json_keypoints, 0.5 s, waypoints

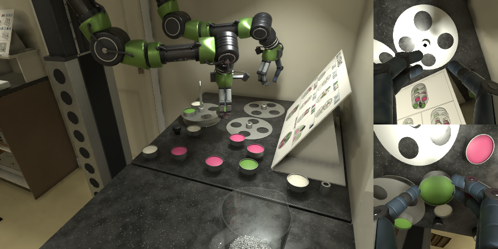R 515 23 966, 0 -1 -100, 39 -92 1, 45, tips 0 -31 145, 12 30 147, -12 32 147. L 631 295 987, 0 0 -100, 58 81 0, 37, tips 0 27 145, 12 -27 146, -12 -27 146. Base. Camera 771 -762 1353, -41 78 -48, 90 43 -7
{"right": {"points": [515.2, 24.4, 1086.3, 502.9, 53.2, 966.1, 528.0, -6.3, 966.6], "thumb": [0.0, -31.0, 145.2], "index": [11.5, 29.9, 146.7], "middle": [-11.5, 31.6, 146.9]}, "left": {"points": [630.8, 295.1, 1107.5, 647.1, 318.3, 987.4, 614.1, 271.9, 987.5], "thumb": [0.0, 27.4, 145.3], "index": [11.5, -26.6, 146.4], "middle": [-11.5, -26.6, 146.2]}, "base": [0.0, 0.0, 0.000]}

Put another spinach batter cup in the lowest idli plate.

{"right": {"points": [451.6, 124.4, 1083.2, 444.0, 147.3, 963.1, 459.8, 99.9, 963.4], "thumb": [0.0, -17.6, 142.3], "index": [11.5, 20.1, 144.8], "middle": [-11.5, 19.6, 144.8]}, "left": {"points": [630.8, 295.4, 1107.4, 647.0, 318.4, 987.4, 614.1, 272.1, 987.5], "thumb": [0.0, 28.0, 145.6], "index": [11.5, -26.5, 146.4], "middle": [-11.5, -26.5, 146.3]}, "base": [0.1, 0.1, 0.000]}
